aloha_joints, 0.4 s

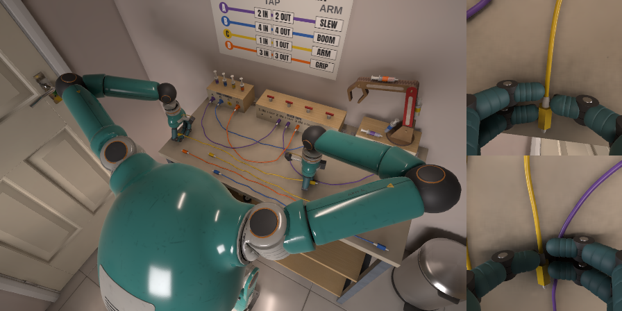R joints 125 84 -102 132 94 -70 62, 398 -222 2, 1 0 -100, 98 18 1, 6, tips 0 -13 130, 12 10 130, -12 10 130. L joints 133 102 -115 133 94 -69 60, 380 319 1, 0 -1 -100, -99 -12 1, 7, tips 0 14 130, 12 -8 131, -12 -12 131. Torso joints 366. Base. Camera -105 -336 826, 47 39 -79, 51 -85 -12
[2.320, 1.779, -2.010, 2.316, 1.644, -1.212, 1.052, 0.05, 0.000, 0.014, 0.130, 0.012, -0.008, 0.131, -0.012, -0.012, 0.131, 2.188, 1.465, -1.775, 2.308, 1.641, -1.224, 1.084, 0.04, 0.000, -0.013, 0.130, 0.012, 0.010, 0.130, -0.012, 0.010, 0.130, 0.366, 0.000, 0.000, 0.000]

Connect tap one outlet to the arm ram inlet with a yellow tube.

[2.320, 1.779, -2.011, 2.316, 1.643, -1.212, 1.053, 0.00, 0.000, 0.005, 0.124, 0.012, -0.003, 0.127, -0.012, -0.004, 0.127, 2.187, 1.465, -1.776, 2.307, 1.641, -1.224, 1.084, 0.03, 0.000, -0.014, 0.130, 0.012, 0.003, 0.131, -0.012, 0.011, 0.130, 0.366, 0.000, 0.000, 0.000]
